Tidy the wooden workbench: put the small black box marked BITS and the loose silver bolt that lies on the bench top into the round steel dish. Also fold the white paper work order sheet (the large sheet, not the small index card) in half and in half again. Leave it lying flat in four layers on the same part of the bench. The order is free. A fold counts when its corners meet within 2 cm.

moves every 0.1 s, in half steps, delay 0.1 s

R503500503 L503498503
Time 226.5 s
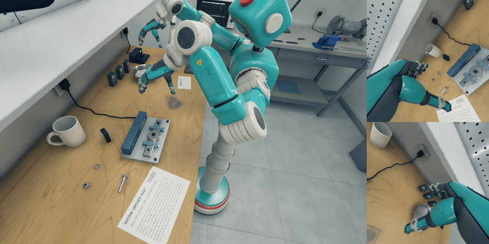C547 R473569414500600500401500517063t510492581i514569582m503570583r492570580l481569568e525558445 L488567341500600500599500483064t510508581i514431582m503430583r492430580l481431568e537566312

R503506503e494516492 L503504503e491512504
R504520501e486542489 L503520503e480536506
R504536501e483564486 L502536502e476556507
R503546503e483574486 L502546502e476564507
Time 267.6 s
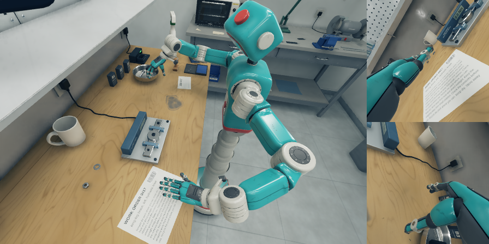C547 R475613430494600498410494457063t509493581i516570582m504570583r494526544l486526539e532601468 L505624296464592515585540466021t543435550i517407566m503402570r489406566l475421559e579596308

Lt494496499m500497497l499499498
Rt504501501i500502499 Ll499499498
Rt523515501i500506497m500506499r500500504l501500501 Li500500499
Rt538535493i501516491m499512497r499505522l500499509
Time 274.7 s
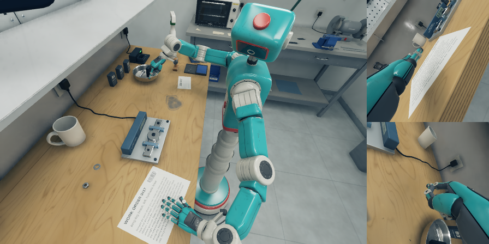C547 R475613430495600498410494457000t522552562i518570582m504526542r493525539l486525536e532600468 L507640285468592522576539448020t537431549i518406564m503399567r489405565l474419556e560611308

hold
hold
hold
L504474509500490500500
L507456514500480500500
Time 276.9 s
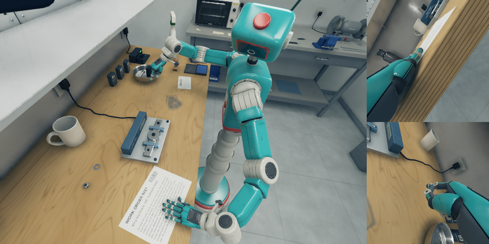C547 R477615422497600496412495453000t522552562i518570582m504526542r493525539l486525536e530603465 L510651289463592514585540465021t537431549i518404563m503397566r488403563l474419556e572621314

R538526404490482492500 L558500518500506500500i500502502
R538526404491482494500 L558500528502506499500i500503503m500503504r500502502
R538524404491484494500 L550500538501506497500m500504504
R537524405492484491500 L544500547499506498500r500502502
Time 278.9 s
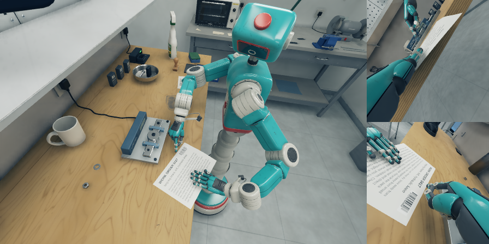C547 R505635347523595479441497419000t522552562i518570582m504526542r493525539l486525536e522606421 L530651313465592519580540456020t537431549i518405564m503398567r489404565l474419556e595624330

R517538496500508500500 Lm500505504r500503503
R510528500500504500500 L504500502m500504504r500502502
R504514502 L504488502i500503503
Ri500501499 L503474501i500502502m500504504e499496496
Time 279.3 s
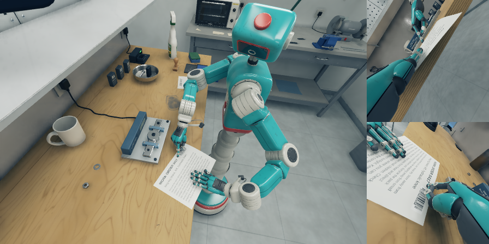C547 R507642346522595478437496422000t522552562i519571581m504526542r493525539l486525536e523609420 L530651313465592519580540455019t537431549i518406565m503399567r489405565l474419556e595624330

Ri499500499 L505472497i500500499m500501501r500499499e499500498
Ri498500499 L516480492500502500500m500497497e499502503
Ri498500498 L544492480501504502500i500497496r500498498
L571504469501506502500e508498509
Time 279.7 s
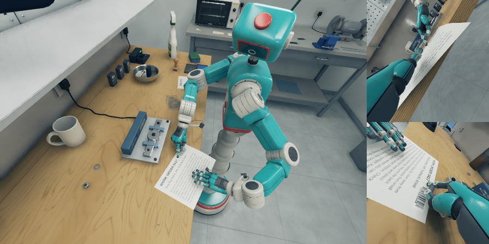C547 R507642346522595477437496422000t522552562i521573581m504526542r493525539l486525536e524610420 L532646312466592519580539455017t537431549i518409568m503401569r489405565l474419556e595623331

Ri497499498 L580516468501508502500e503504508
Ri497499499 L570528474501508502500
Ri497497500 L538544489
Ri497496501 L505554504
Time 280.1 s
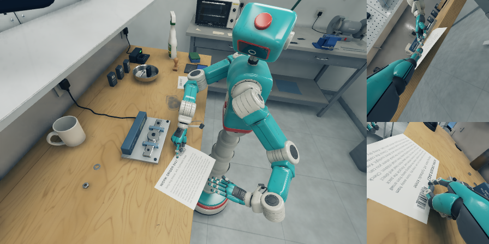C547 R508643346522595477437496422000t522552562i520575577m504526542r493525539l486525536e524610420 L547651305465591522577541451018t537431549i518408567m503399568r489404564l474419556e596624332

L475538520
Ri497496502 L460512530
Ri497496503 L461488529
Ri497495503 L471472522
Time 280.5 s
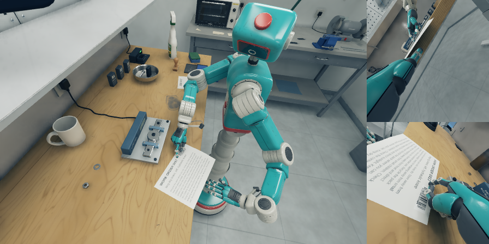C547 R507643346522595477437496422000t522552562i519574577m504526542r493525539l486525536e524610420 L541657309466591522577541451018t537431549i518408567m503399568r489404564l474419556e594627334

Ri497494503 L485462513
Ri497495503 L495462506
L499474503
Ri497494503
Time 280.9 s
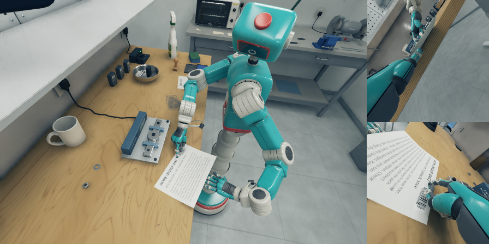C547 R508642346522595477437496422000t522552562i519574579m504526542r493525539l486525536e524610420 L538650311466591522577541451018t537431549i518408567m503399568r489404564l474419556e594626333

hold
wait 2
Ri497494503
Ri497493503 L503500501
Ri497494502
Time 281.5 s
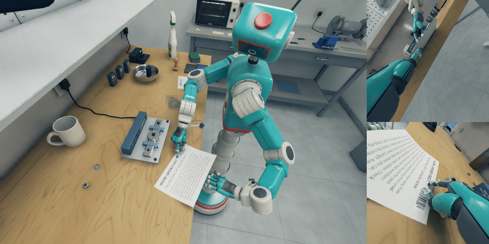C547 R507642346522595477437496422000t522552562i519574580m504526542r493525539l486525536e524610420 L538650311466591522577541451018t537431549i518408567m503399568r489404564l474419556e594626333

Ri497492502
hold
Ri498493502
hold
L498488504
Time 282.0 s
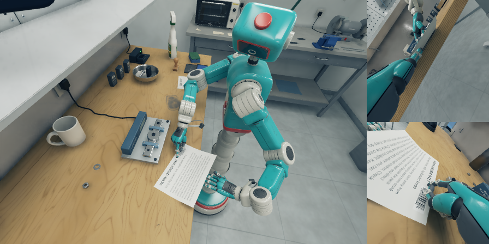C547 R507642346522595477437495422000t522552562i519573580m504526542r493525539l486525536e524610420 L538650311466591522577541451018t537431549i518408567m503399568r489404564l474419556e594626333

L491470508
L485456513
L481452515
L476456519
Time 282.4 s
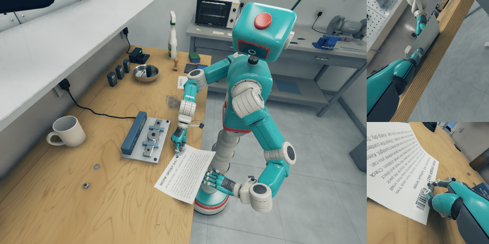C547 R507642346522595477437496423000t522552562i519573580m504526542r493525539l486525536e524610420 L535643313466591522577540451018t537431549i518408567m503399568r489404564l474419556e595625332

L471462522
Ri497492503 L466470525
L463480528
L461494529
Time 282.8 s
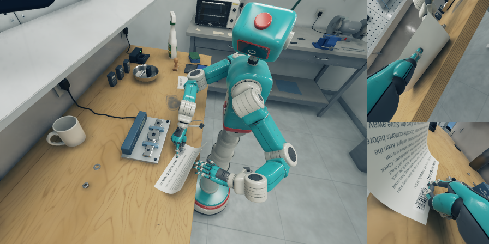C547 R507642346522595477437496423000t522552562i519573580m504526542r493525539l486525536e524610420 L528636317466591522577540451018t537431549i518408567m503399568r489404564l474419556e593624329

L465512526
Ri497493502 L473526521
L485534513
R504500502 L493536507
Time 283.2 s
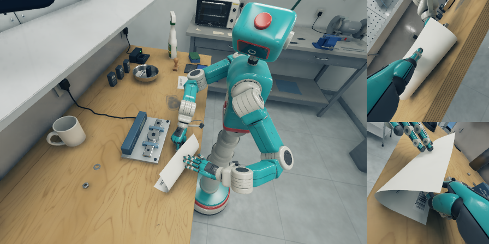C547 R507642346522595477437495423000t522552562i519573580m504526542r493525539l486525536e524610420 L521640322466591522577541451018t537431549i518408567m503399568r489404564l474419556e590627329

R502488503i497492502 L499532503
R496484508 L502520503
R486486515i500498500 L502508503
R476488521i502505499 L502506503
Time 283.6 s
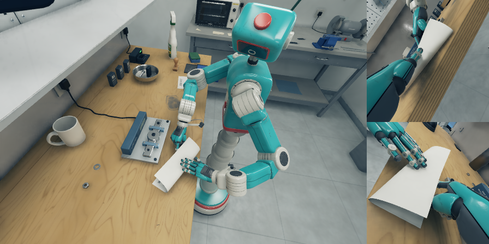C547 R506640346522595478437497422000t522552562i516566582m504526542r493525539l486525536e523608421 L520645322466591522577541451018t537431549i518408567m503399568r489404564l474419556e589628330

R468492527 L499512503
R471494525i502505499e492486510 L498518504
R486496515 L501524504
L504520502
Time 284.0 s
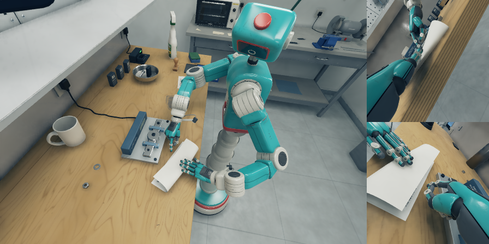C547 R500639351522595478437497422000t522552562i519571581m504526542r493525539l486525536e522606423 L520649323466591522577541451018t537431549i518408567m503399568r489404564l474419556e589630331

hold
Li500498497
L501500502i500498497
Li500497496
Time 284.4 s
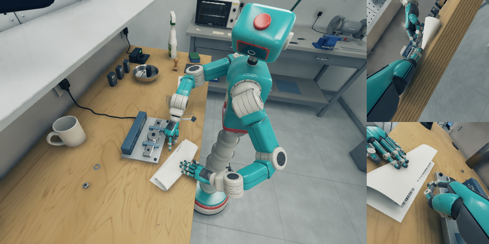C547 R500639351522595478437497422000t522552562i519572581m504526542r493525539l486525536e522606423 L520651323466591522577541451019t537431549i518407566m503399568r489404564l474419556e589630332

hold
Li500498496
R512502497 Li500499499
R526506492
